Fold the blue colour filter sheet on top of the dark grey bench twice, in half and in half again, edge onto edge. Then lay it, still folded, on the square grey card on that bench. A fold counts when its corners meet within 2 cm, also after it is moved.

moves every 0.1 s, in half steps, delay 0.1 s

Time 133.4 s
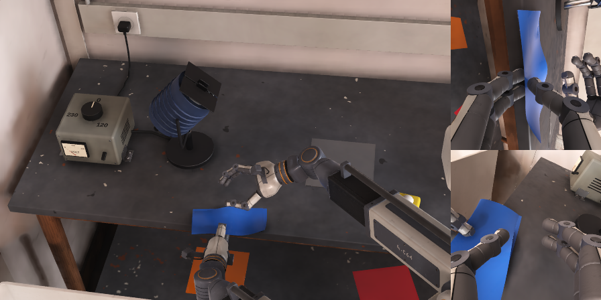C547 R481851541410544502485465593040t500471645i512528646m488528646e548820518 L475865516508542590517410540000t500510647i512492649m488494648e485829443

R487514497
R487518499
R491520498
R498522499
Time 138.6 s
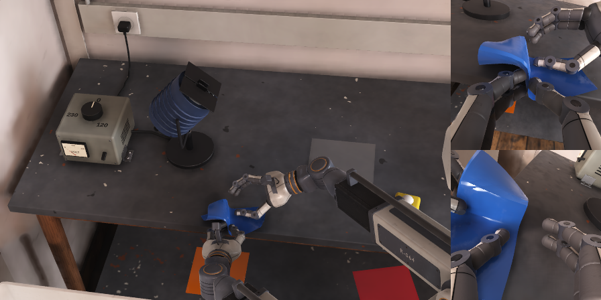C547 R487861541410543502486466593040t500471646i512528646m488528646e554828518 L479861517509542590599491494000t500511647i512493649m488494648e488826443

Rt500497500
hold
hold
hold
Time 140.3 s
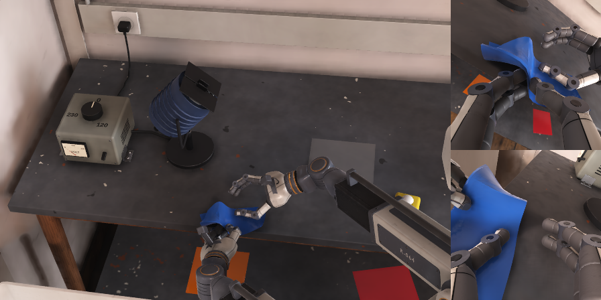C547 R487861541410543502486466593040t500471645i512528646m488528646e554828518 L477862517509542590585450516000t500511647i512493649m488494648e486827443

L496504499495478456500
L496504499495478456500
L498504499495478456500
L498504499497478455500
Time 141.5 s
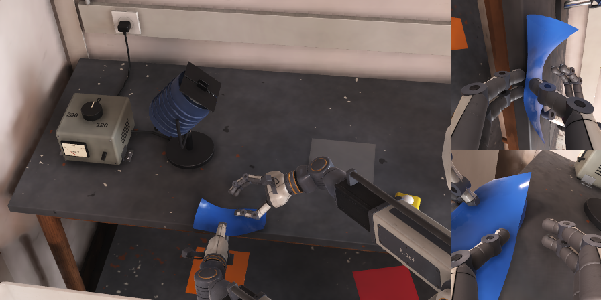C547 R487861541410543502486466593040t500471646i512528646m488528646e554828518 L476865517508542590518410541013t500517645i512486646m488486647e485829443

hold
L498498499
L496498501
L490496502
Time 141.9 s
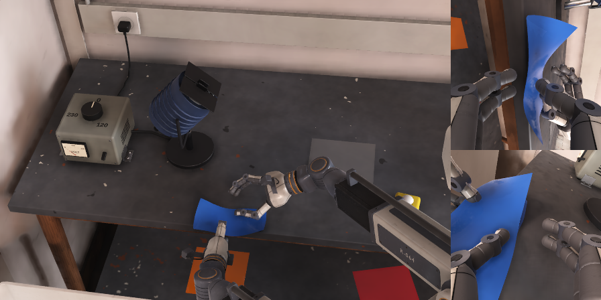C547 R487861541410543502486466593040t500471646i512528646m488528646e554828518 L475865516508542590518410541023t500521645i512480646m488480647e485829443

L484496502
L482498502
L480498503
L480498503
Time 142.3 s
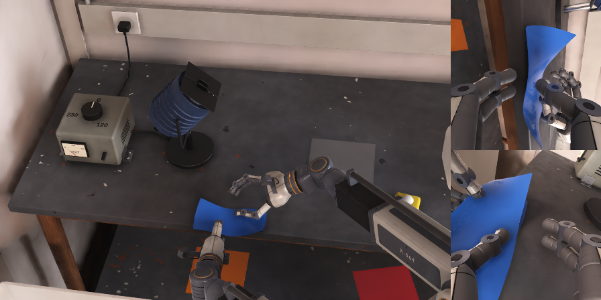C547 R487861541410543502486466593040t500471646i512528646m488528646e554828518 L472865517508542590518410541023t500521645i512480646m488480647e482829444

L482496502
L488498501
L492498502
L496498501
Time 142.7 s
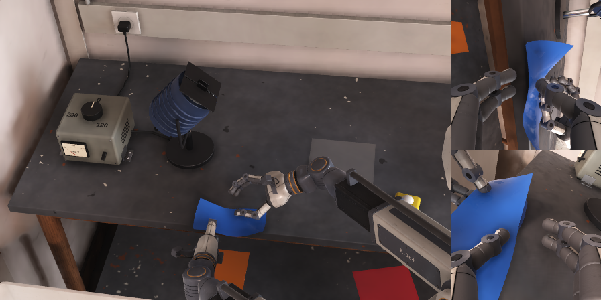C547 R487861541410543502486466593040t500471646i512528646m488528646e554828518 L469865518508542590518410541023t500521645i512480646m488480647e479829445

Rt500498500
hold
hold
L496498501500506498500
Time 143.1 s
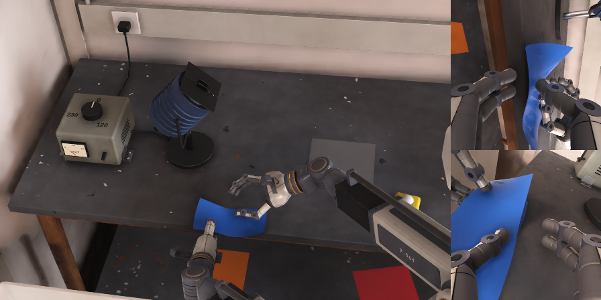C547 R487861541410543502486466593040t500471645i512528646m488528646e554828518 L468865518508542590518410541023t500521645i512480646m488480647e479829445

L493496504501512496500
L489494505501518494500
Rt500497501 L489492505498520492500
L489492505499518494500
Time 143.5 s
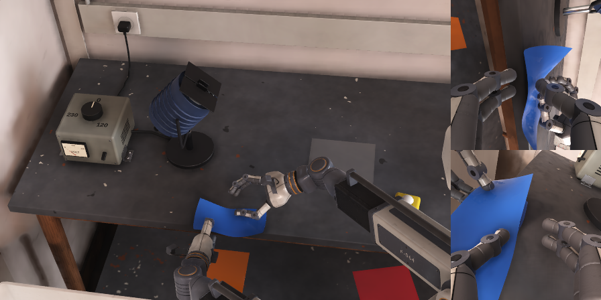C547 R487861541410543502486466593040t500471645i512528646m488528646e554828518 L467864519518542589518410539023t500521645i512480646m488480647e471829448

L492494502499514496500
hold
L500498500500504498500
L500498500
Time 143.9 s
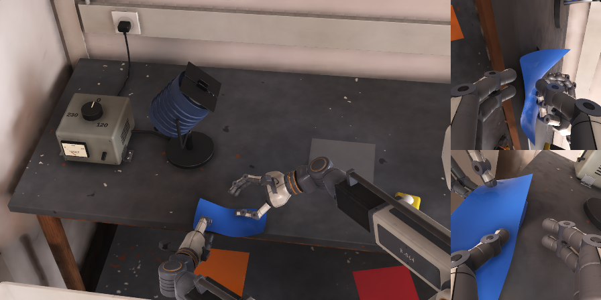C547 R487861541410543502486466593040t500471645i512528646m488528646e554828518 L466864519526542587519410538023t500521645i512480646m488480647e467829449

Lt500496500i500504500m500506500
hold
Lt500496500i500504500m500506500
Lt500496500i500505500m500506499
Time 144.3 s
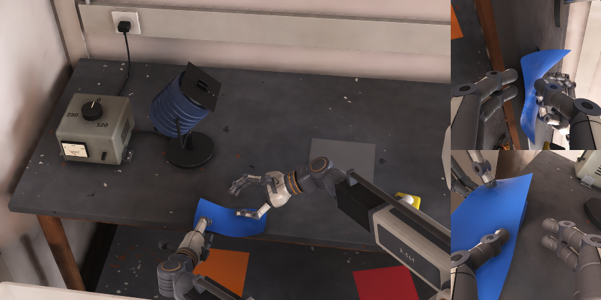C547 R487861541410543502486466593040t500471645i512528646m488528646e554828518 L466864519527542587519409538016t500518645i512483646m488484647e467829449

Lt500496500m500506500
Lt500496500i500505500m500505500
Lt500496500i500505500m500505500
Lt500496500i500505500m500505500
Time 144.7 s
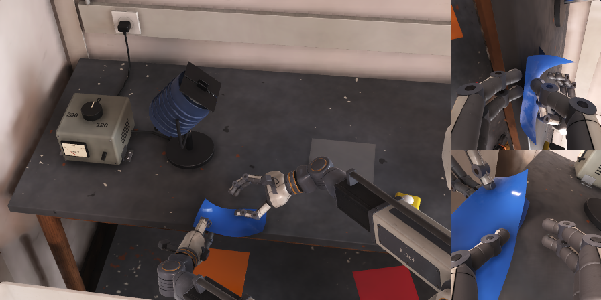C547 R487861541410543502486466593040t500471645i512528646m488528646e554828518 L466864519527542587519409538006t500513645i512488647m488490647e467829449

Lt500495500i500505500m500505500
Lt500495500i500505500m500505500
Lt500495500i500505500m500506500
Lt500494499i500506499
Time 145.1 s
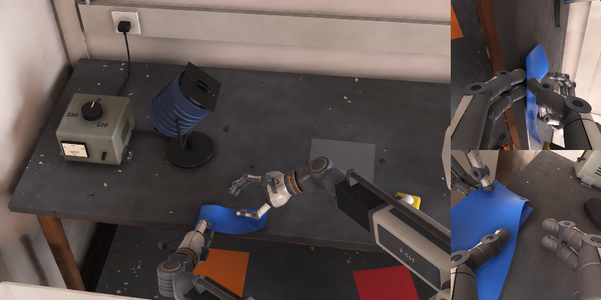C547 R487861541410543502486466593040t500471645i512528646m488528646e554828518 L466864519527542587519409538000t500510646i512492647m488494648e467829449

Lt500498499i500507499
Lt500494498i500505498m500506497
Lt500492497i500506498m500508497
hold
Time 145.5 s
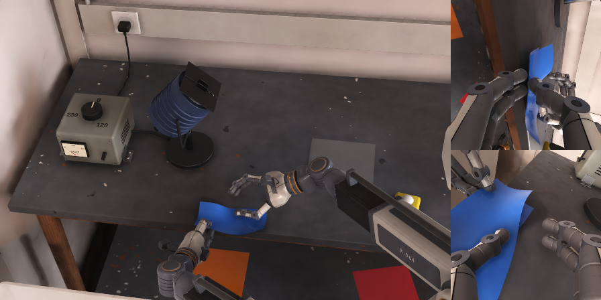C547 R487861541410543502486466593040t500471645i512528646m488528646e554828518 L466864519527542587519409538000t500511647i512494648m488495649e467829449

Li500505497m500507497
hold
hold
hold
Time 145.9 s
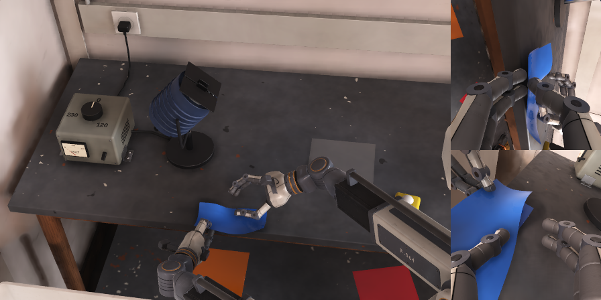C547 R487861541410543502486466593040t500471645i512528646m488528646e554828518 L466864519527542587519409538000t500511647i512493648m488495649e467829449

hold
L500498500i500506498
Rt500498501
hold
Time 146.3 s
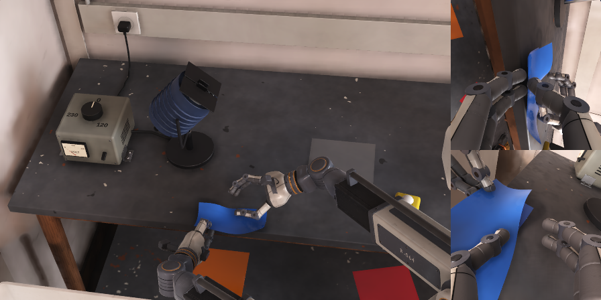C547 R487861541410543502486466593040t500471645i512528646m488528646e554828518 L466864519527542587519409538000t500510647i512493648m488495649e467829449

L500498500
hold
hold
L500498498500496502500
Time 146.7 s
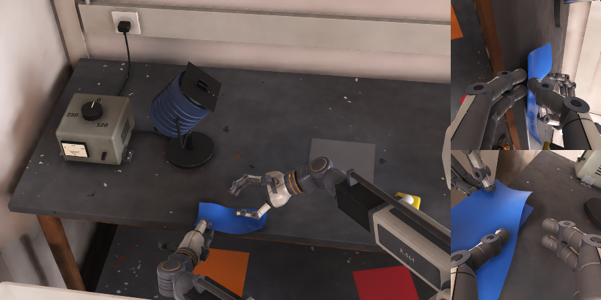C547 R487861541410543502485466593039t500471646i512528646m488528646e554828518 L466864519527542587519409538000t500510647i512493648m488495649e467829450

L499496496500494502500
Rt500497500 L499496494501492504500
L497496495501490506500
L496498493501488506500
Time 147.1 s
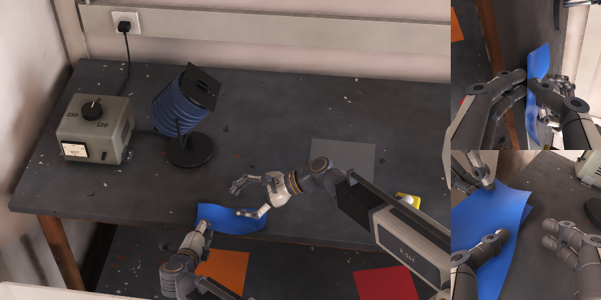C547 R487861541410543502485466593040t500471645i512528646m488528646e554828518 L465863519522542588519410538000t500510647i512493648m488495649e469829448

L496496493501488506500
L496496493501488506500
L498496492501488506500
L498496492499488504500
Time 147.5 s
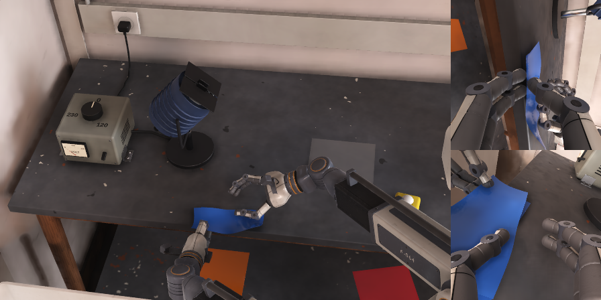C547 R487861541410543502486466593040t500471645i512528646m488528646e554828518 L464863517513542590519410539000t500510647i512492648m488495649e474828445

Rt500498501 L497496495499490504500
L497496497501492504500
L497498497501494504500
hold
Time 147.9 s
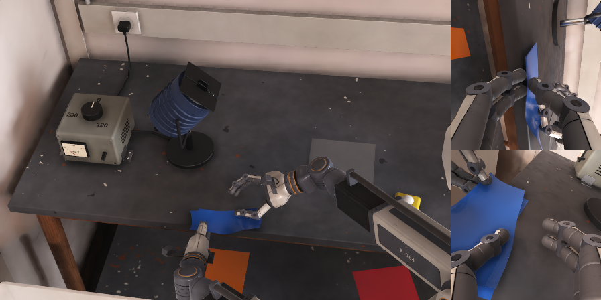C547 R487861541410543502486466593040t500471645i512528646m488528646e554828518 L463863516506542590519411540000t500510647i512492648m488495649e477828444

hold
hold
hold
hold
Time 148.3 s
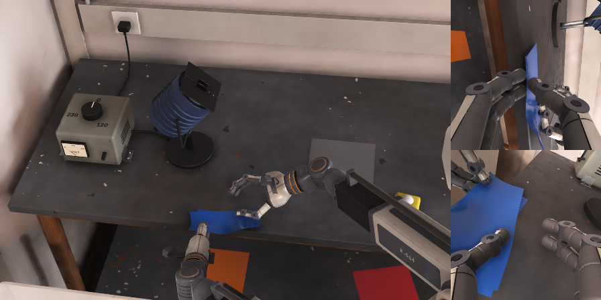C547 R487861541410543502486466593040t500471645i512528646m488528646e554828518 L463863516505542590520411541000t500510647i512492648m488495649e477828444

hold
hold
hold
hold
